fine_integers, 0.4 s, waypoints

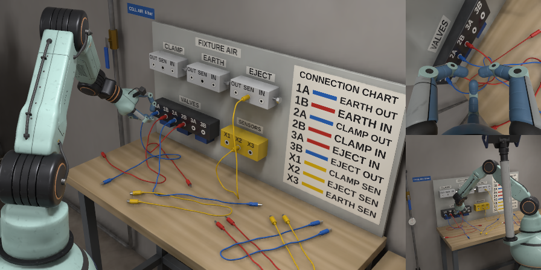R 554 289 191, 73 -26 -63, -67 -5 -74, 21, tips 0 -19 133, 16 9 132, -16 10 133. Base. Camera -397 -860 880, 64 61 -46, 69 -72 0
55417,28940,19072,-17346,18506,-10686,2116,0,-1870,13252,1605,904,13224,-1592,964,13275,0,0,0

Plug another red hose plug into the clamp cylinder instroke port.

49216,24732,21643,-11578,23960,-11700,2087,0,-1849,13293,1658,955,13266,-1613,952,13290,53,2,1
